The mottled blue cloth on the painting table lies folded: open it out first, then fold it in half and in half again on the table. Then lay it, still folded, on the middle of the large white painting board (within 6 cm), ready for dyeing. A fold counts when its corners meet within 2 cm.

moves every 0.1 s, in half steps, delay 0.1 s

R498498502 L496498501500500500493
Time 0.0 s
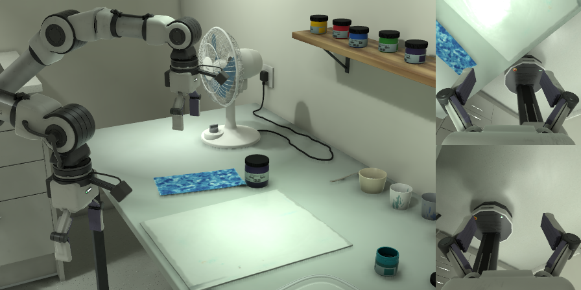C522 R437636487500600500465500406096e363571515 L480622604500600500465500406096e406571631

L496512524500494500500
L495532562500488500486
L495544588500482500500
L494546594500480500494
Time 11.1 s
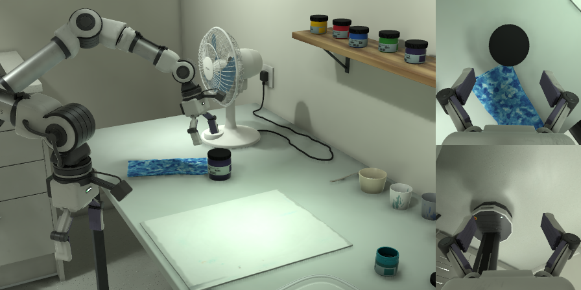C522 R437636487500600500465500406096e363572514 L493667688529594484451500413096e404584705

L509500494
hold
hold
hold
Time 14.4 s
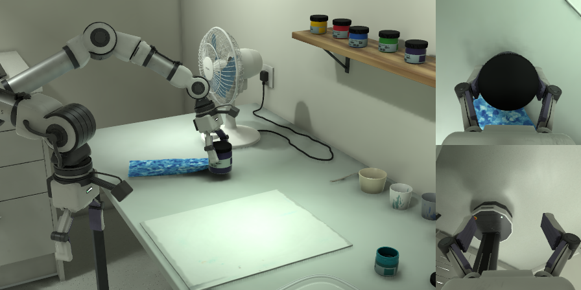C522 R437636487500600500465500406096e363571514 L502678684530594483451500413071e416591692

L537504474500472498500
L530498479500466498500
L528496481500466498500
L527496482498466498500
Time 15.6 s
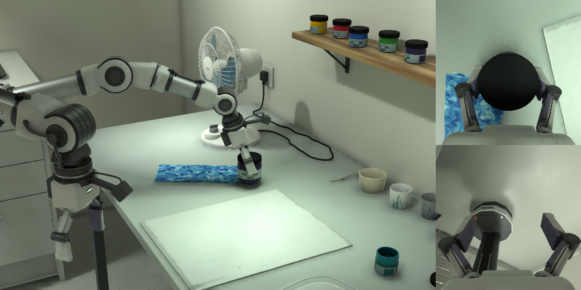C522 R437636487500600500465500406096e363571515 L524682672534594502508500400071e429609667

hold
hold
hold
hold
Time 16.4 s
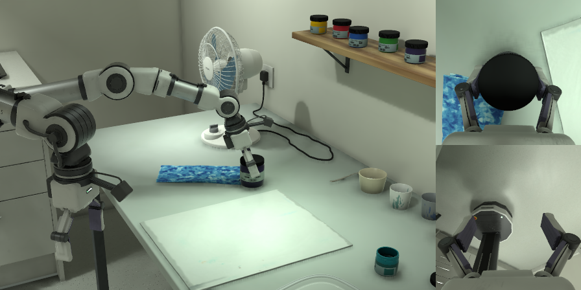C522 R437636487500600500465500406096e363571515 L525684671534594502508500400071e429613666

L470436499500500498510
L464424498
L466434498498494500487
L472456499490476500500
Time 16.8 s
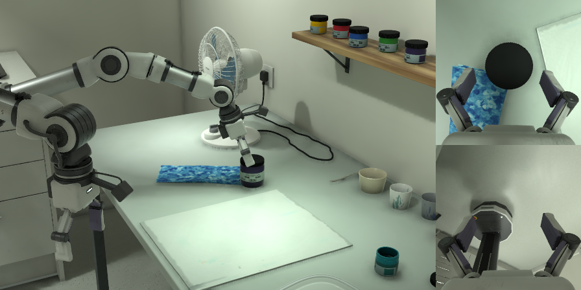C522 R437636487500600500465500406096e363571515 L521673671535594502508500400096e425599669

L474476499480458499476
L476490500474450496500
L475494502475446494484
L475498502475446494500
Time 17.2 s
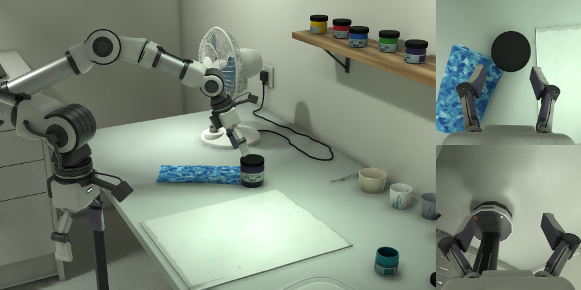C522 R437637487500600500465500406096e363572515 L516668671537593500533487407069e421590673

L476498500474448496484
L476500500474448496500
L476500500475446494484
L476500500473446493500
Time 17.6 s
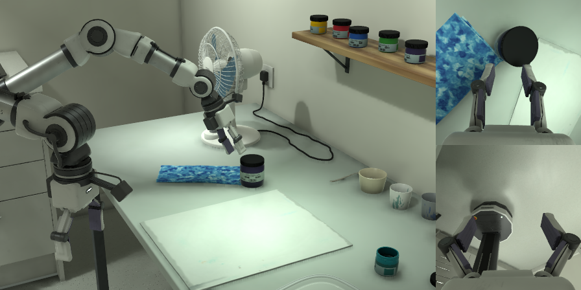C522 R437636487500600500465500406096e363571514 L511668671541591498565469431043e417584678

L476498500472448495484
L478500500474448496500
L478502500475448494490
L480512499477452494500
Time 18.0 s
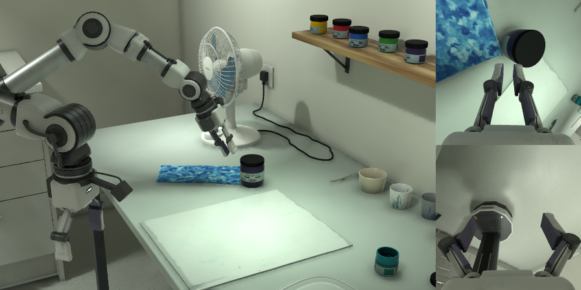C522 R437636487500600500465500406096e363571514 L507668671546589498584456468016e413581683

L482520499480460497500
L488536500488476498500
L492544501
L494530499
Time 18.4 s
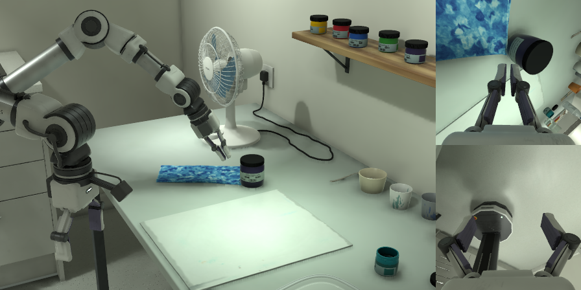C522 R437636487500600500465500406096e363572514 L504673671550587499587450499006e413581684

L494510499
hold
hold
hold
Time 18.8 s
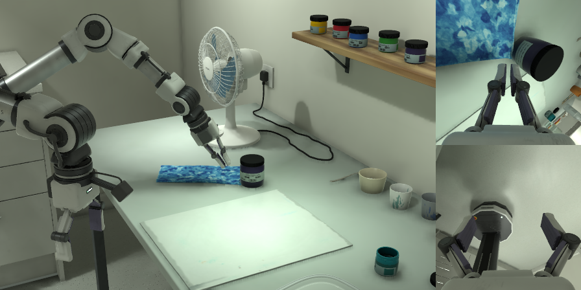C522 R437636487500600500465500406096e363571515 L504678671550587500587450500006e414583684

hold
L510514502500508500500
L519532505500516498500
L521540506500516498500
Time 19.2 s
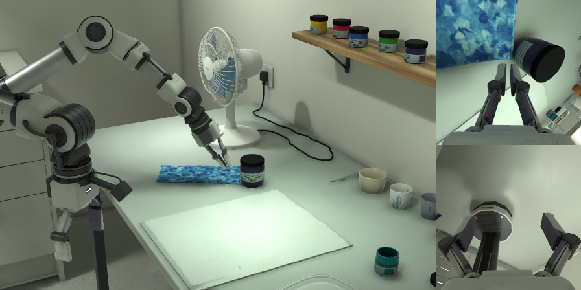C522 R437636487500600500465500406096e363571514 L505680671549587498587451496006e415584684

L513538504500510498500
L506532501
L500528498
L498516498500500500500
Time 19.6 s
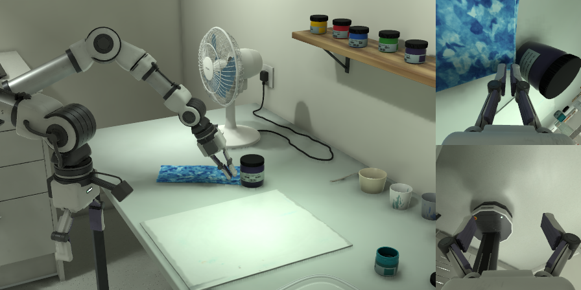C522 R437636487500600500465500406096e363571515 L509688672550587495586450491006e419591683

hold
L496498499
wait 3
L496496499
L494494499
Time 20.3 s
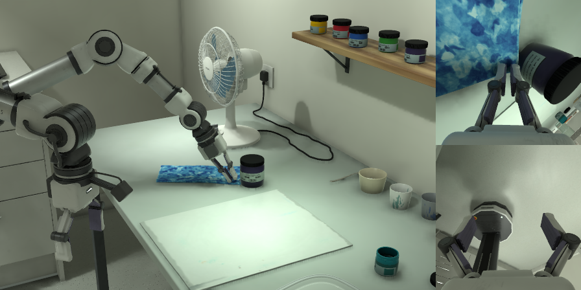C522 R437636487500600500465500406096e363571514 L509690672550587494586450491006e420593682

hold
hold
hold
L498500500
L498504500
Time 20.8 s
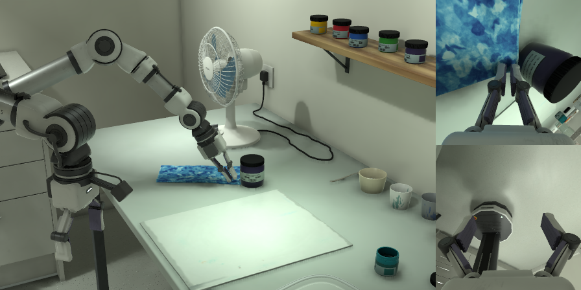C522 R437636487500600500465500406096e363571514 L509690672550587494586450491006e420593682

L500506498500502498500
L500504498
L500504498
L500506498
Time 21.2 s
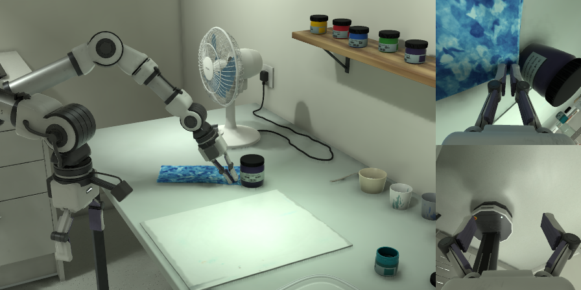C522 R437636487500600500465500406096e363571514 L510691672550586494586449490006e421594682

hold
L498506500
L498506500
L498506500
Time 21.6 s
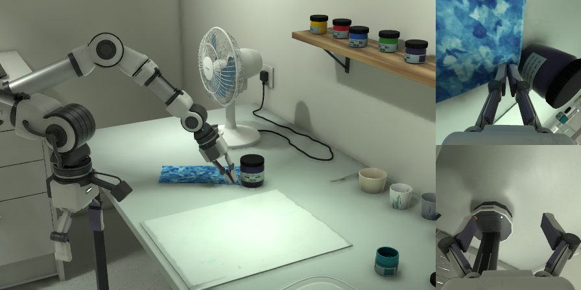C522 R437636487500600500465500406096e363572514 L510692672550586494586449490005e421595681

L498504500502500502504
L500502500501500504500
L502504498501500506503
L504502499501500506500
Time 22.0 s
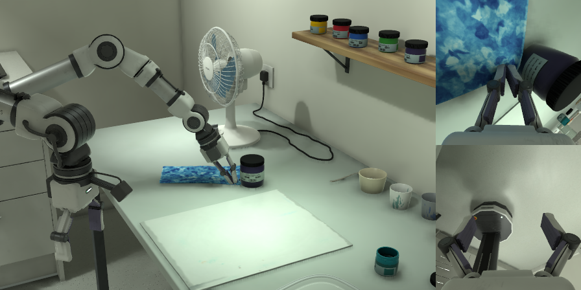C522 R437636487500600500465500406096e363572514 L511692672549587494587451490010e422596680

L502502498501500506503
L502502498501500506500
L504502499501500506503
L504502499501500506500
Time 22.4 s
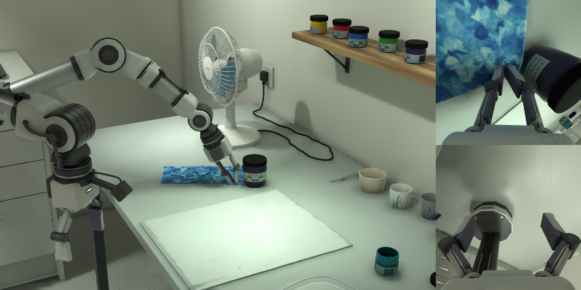C522 R437636487500600500465500406096e363572515 L512693672545589495589455489014e423598678

L504502499501500506503
L502502498501500506500
L502502498501500506500
L504504499501500506500
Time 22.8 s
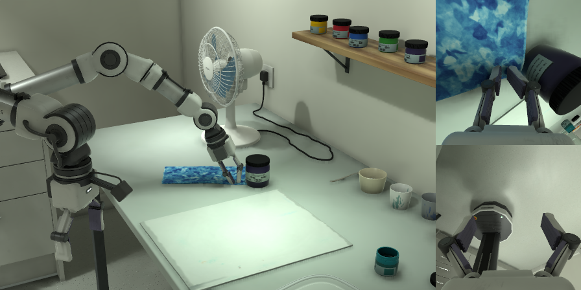C522 R437636487500600500465500406096e363571515 L513693672540591495591460489021e424600676

L504504499501500506506
L504502499501500504500
L502504500501498504500
L500504500
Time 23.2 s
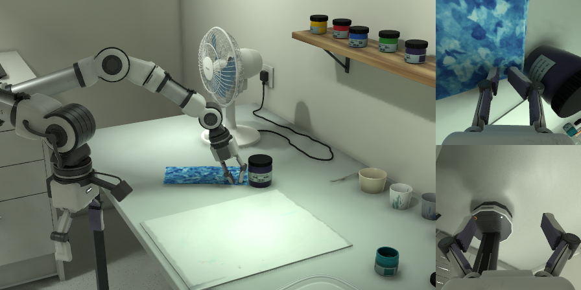C522 R437636487500600500465500406096e363571515 L514693672537593496592463489027e426603674

L498504500
hold
hold
L496492499490502496494
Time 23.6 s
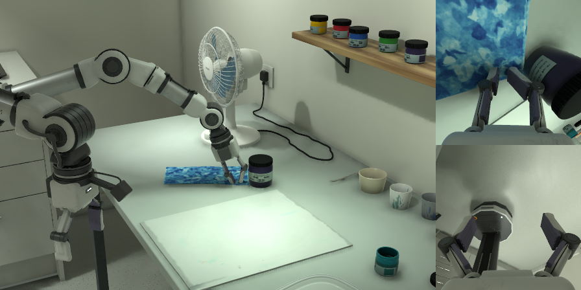C522 R437636487500600500465500406096e363571515 L515694672536593496593464489027e426604673

L494482499479504494490
L492476499475506494500
L492474499475506492496
L494478497480504488500
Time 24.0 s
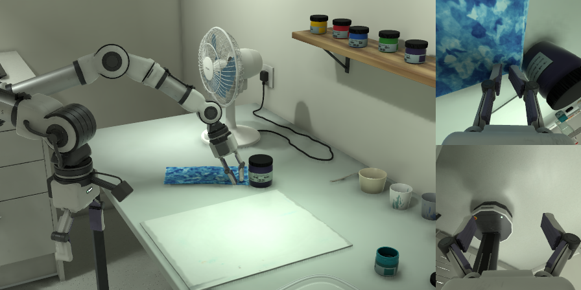C522 R437636487500600500465500406096e363571515 L514691671539590482591459492018e424602678

L494484497485502483496
L496490497490502478500
L496494497494502475496
L496494497497500473500
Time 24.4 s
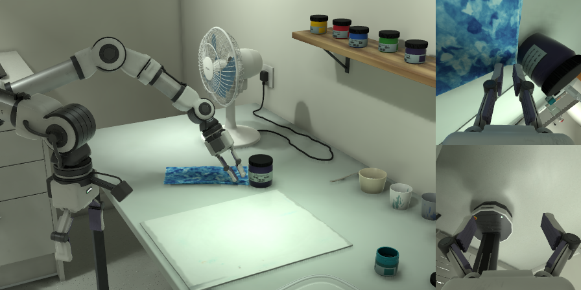C522 R437636487500600500465500406096e363571514 L514688671550582473584446495013e421599685

L494496497499500473497
L496496497498500475500
L496496497500500480500
L496496497499502482500
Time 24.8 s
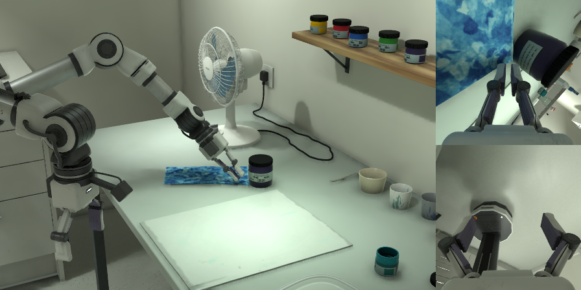C522 R437636487500600500465500406096e363571514 L514688670564571472573432496008e419597690

L496496497500502480500
L496498497498500477492
L496498499498500475500
L496496499499500473500
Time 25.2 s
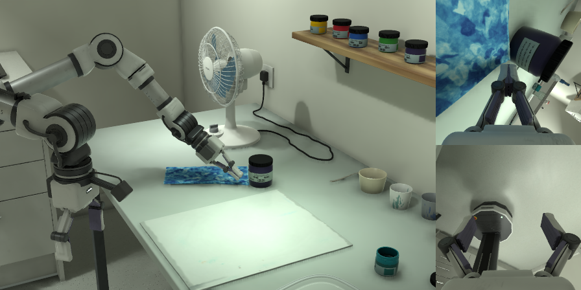C522 R437636487500600500465500406096e363571514 L514688670573562471564423496000e418598693

L496496499500498480500
L496496499500498490500
hold
hold
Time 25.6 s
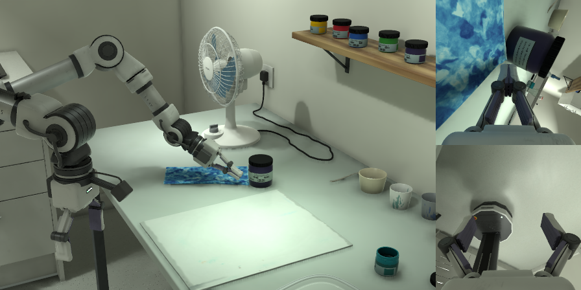C522 R437636487500600500465500406096e363571514 L513688670581552471553415497000e418600694

L498498500
L506500499
L513500498
L515500497
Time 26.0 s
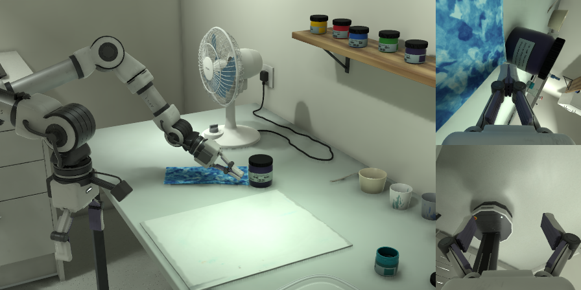C522 R437636487500600500465500406096e363571514 L514688670581552471553415497000e419600693

L513504498
L506508499
L500510500
hold
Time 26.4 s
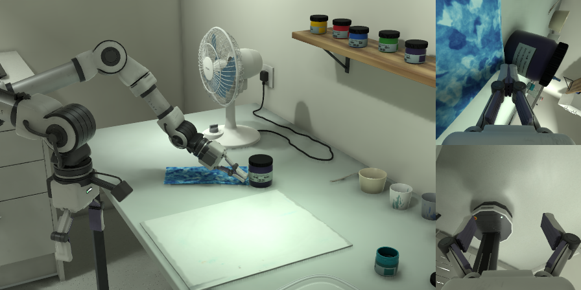C522 R437636487500600500465500406096e363571514 L517690670581552471553415497000e421602691

hold
L496496497
hold
L496498499
L496504499500502500500
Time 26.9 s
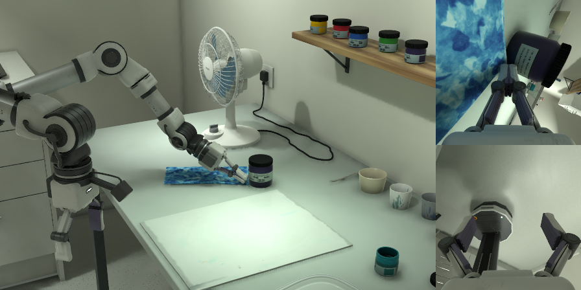C522 R437636487500600500465500406096e363571514 L517691670581552471553415497000e421603690

L496508497
L496510497
L496512499
L496516499500500500500
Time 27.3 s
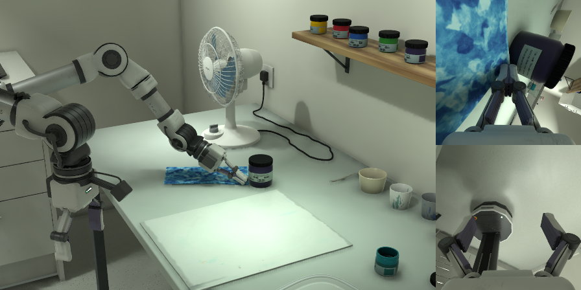C522 R437636487500600500465500406096e363571514 L517692670581551470552415497000e422604690

L496518499
hold
L496518499
L496520499
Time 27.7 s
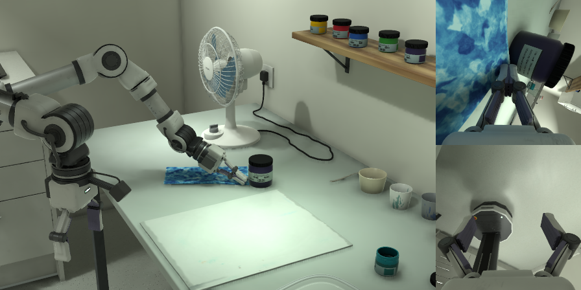C522 R437636487500600500465500406096e363572514 L517692670582550470551414496000e422605690

hold
L498518500500500512500
L498518498500500520500
L500520498502500525500
L500520498502500525500
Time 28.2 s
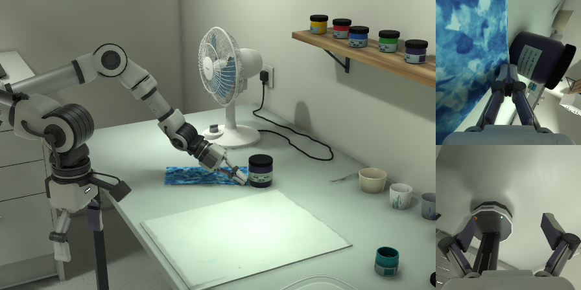C522 R437636487500600500465500406096e364572514 L517692670579554470555417496000e422604689

L500520498502500525500
L500520498502500525500
L500520498500498522500
L500520498500498522500
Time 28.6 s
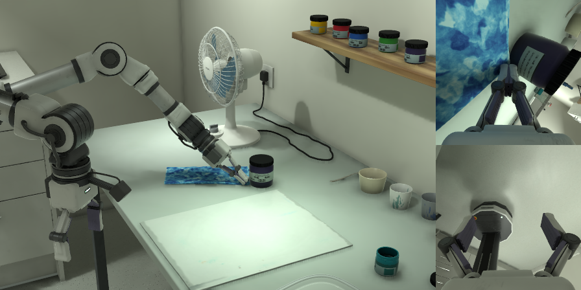C522 R437636487500600500465500406096e364572514 L518692670570565471567426495000e422603687

L500520498502500523500
L500522498502500523500
L500522498500500524500
L500522498500500524500
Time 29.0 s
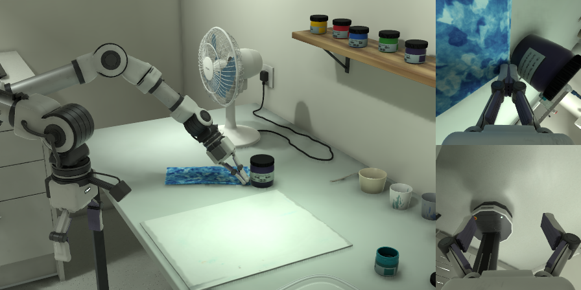C522 R437636487500600500465500406096e364572514 L519692670560575472577436495000e423603684

L500522498500500522500
L500522498500500522500
L502522498500500524500
L500522498502500523500
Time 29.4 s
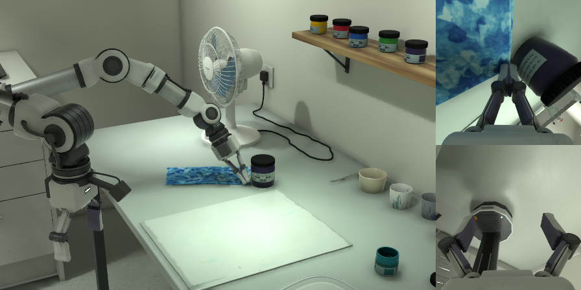C522 R437636487500600500465500406096e364572514 L519691670549583473585448495000e425606680

L500524498502500523500
L500524498500500522500
L500524498500500522500
L500524498500500520500
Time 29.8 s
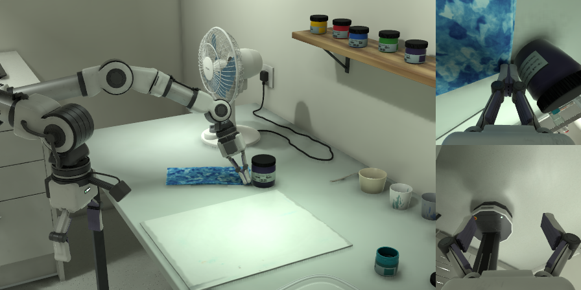C522 R437636487500600500465500406096e364572514 L520691670536590474592461494000e428614676

hold
L496522497499500506500
hold
hold
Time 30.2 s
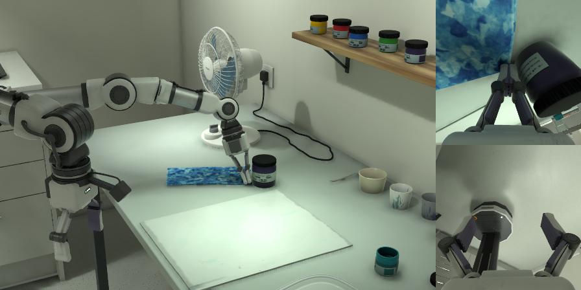C522 R437636487500600500465500406096e363572514 L521692670528593474595470494000e430623673

hold
hold
hold
hold
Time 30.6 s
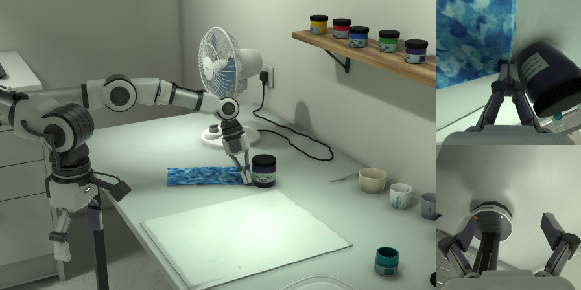C522 R437636487500600500465500406096e363572514 L521692670528593474595470494000e430624673

hold
hold
hold
hold
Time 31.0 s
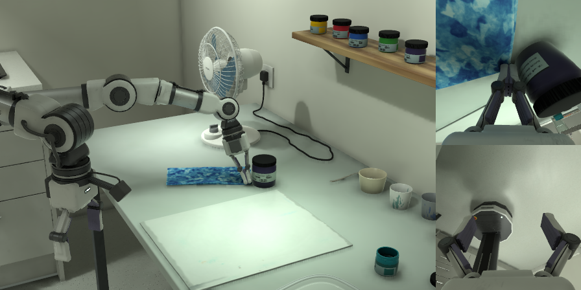C522 R437636487500600500465500406096e364572514 L521692670528593474595470494000e430624673

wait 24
L490500500
L482476501500502502510
L475458506502510500506
L466448510504522499510
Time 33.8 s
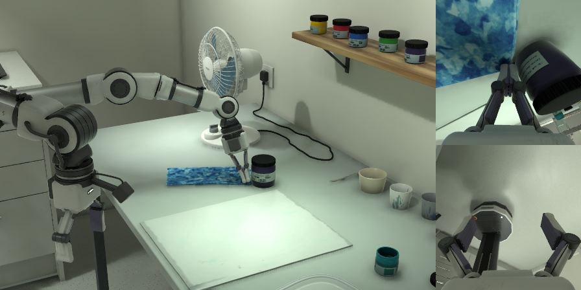C522 R438637487499600500465500406096e363572514 L519689670526593474595471493003e429618674

L456456519510538500500
L453466526516552503514
L452474530518560503500
L449476534520562503506
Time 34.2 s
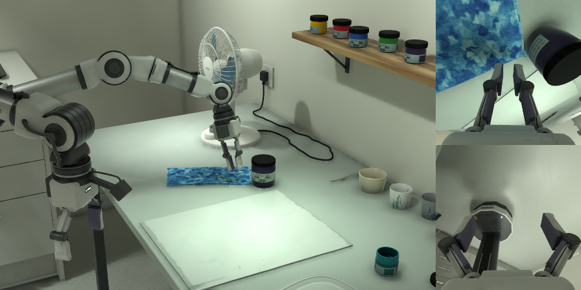C522 R437636487500600500465500406096e363571515 L511681675519595475588473462016e426606679

R496500499 L447476533520562503500
L447472533520562503507
L447474533518560503500
L447476533518562503506
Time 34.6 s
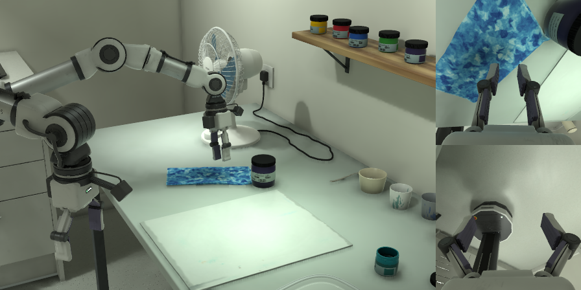C522 R437636487500600500465500406096e363571514 L501676682508598482562481424029e422599684

L449476534520562503500
L449474534520562503507
L449474534520560503500
L454476532518556501500
